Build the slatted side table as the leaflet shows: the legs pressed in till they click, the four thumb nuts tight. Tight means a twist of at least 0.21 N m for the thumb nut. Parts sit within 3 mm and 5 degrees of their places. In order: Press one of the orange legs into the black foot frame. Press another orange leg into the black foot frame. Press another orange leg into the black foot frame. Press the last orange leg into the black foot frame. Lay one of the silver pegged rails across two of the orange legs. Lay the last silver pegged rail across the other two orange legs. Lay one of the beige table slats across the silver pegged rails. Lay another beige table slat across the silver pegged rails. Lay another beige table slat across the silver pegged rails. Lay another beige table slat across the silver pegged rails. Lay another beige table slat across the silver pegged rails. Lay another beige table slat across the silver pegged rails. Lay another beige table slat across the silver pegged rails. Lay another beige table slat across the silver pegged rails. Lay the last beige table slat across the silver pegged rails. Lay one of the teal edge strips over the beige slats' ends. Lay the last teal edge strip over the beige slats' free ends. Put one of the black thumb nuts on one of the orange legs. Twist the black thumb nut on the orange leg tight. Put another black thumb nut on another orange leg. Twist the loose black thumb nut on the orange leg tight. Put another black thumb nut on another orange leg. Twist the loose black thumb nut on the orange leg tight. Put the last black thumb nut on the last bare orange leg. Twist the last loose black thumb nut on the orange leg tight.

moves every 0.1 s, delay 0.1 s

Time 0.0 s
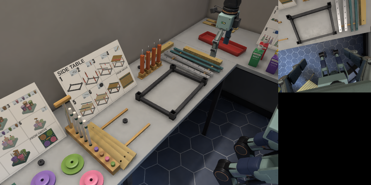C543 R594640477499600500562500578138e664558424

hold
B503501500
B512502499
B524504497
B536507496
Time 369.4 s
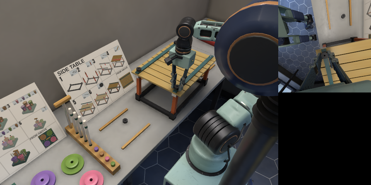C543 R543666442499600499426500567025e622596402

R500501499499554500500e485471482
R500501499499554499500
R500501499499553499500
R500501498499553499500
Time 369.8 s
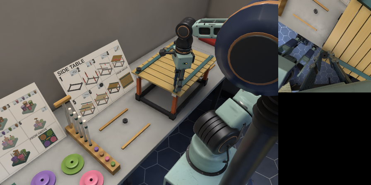C543 R543666442499600500499500600025e615582393

R500502498499553499500e475473482
R500502498499553499500
R500502498499553499500
R500502498499554499500
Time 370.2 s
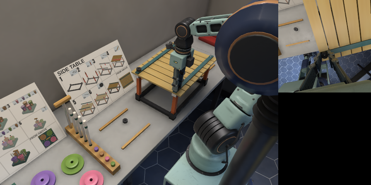C543 R543666442500600500571500570025e604570384

R500502498499555500500
R500502498499554500500e464483484
R500503498499553499500
R500503497499553499500
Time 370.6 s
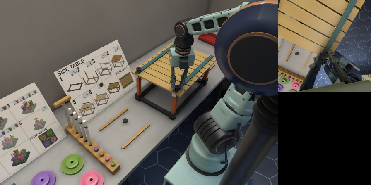C543 R543666442500600500600500495025e588560376

R500503497499555499500e459489487
R500503497499555499500
R500503497499554499500
R500503497499554499500
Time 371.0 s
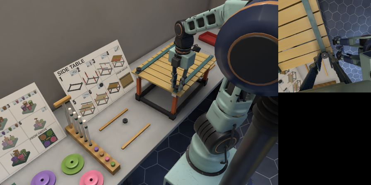C543 R543666442499600500557500418025e567555369

R500503497499554499500
R500503497499554499500
R500503497499553499500
R500503497498553499500
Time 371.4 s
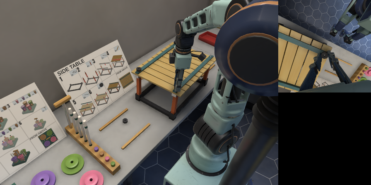C543 R543666443499600500490500401025e561554367

R500503497498552499500
R500503497498542499500
R500503497498531499514
R500503497499516499509
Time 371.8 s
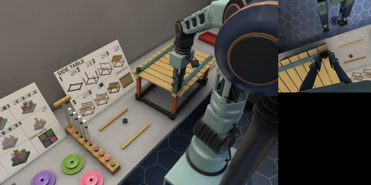C543 R543666443500600500425500434025e560554367

R500503498499505500500
hold
R500500500499497500500
R500500499500488500500e505500502
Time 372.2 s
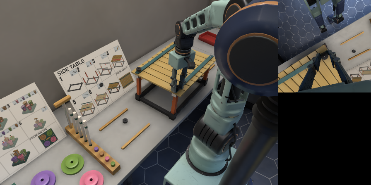C543 R543666442500600499416499446034e561554367

R500500500500477500500
R501500500500464500500
R499500500499452501500
R500500500500448501500
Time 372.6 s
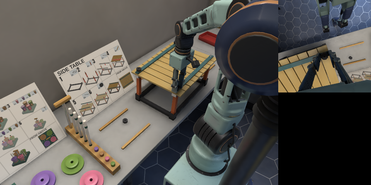C543 R543666442500600499447500416034e563554368

R501500500500447501500
R500500500500447501500
R500500500500447501500e511501503
R500500500500448501500
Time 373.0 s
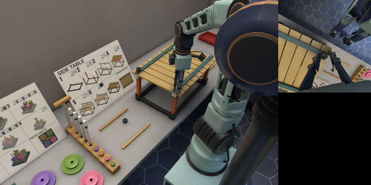C543 R543666442500600499514499401034e564554368

R500500500500447501500
R499500500500448500500e531506510
R500500500500448500500
R501500500500447501500
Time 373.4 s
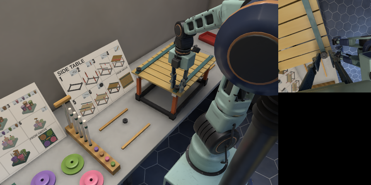C543 R542666442500600499586500449034e578557372

R500500500499448501500
R500500500499447500500e541517518
R499500501500446500500
R500500500500447501500
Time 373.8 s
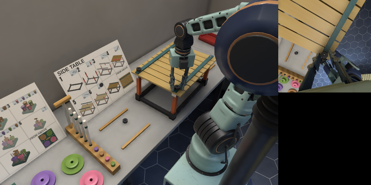C543 R543666442500600499599500516034e591561378

R500500500500449501500
R500500500500448500500
R500500500500447500500e529528522
R499500500500448500500
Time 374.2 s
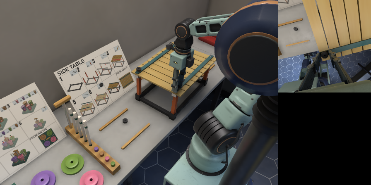C543 R543666442500600499557501582034e606571386

R500500500500448501500
R500500500500447500500
R500500501500447500500
R500500501500446500500e516532522
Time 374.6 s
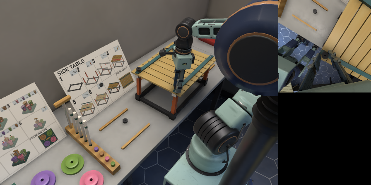C543 R543666442500600499482500598034e616584394

R500500500500447500500
R500500500500448500500
R500500500500449500500
R500500500500458500500e505524515
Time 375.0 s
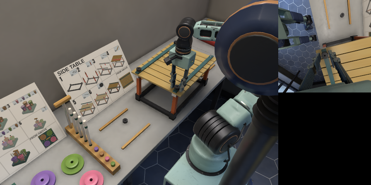C543 R543666442500600499416500555034e622597403

R500500500500470500500
R499500500500484500500
hold
hold
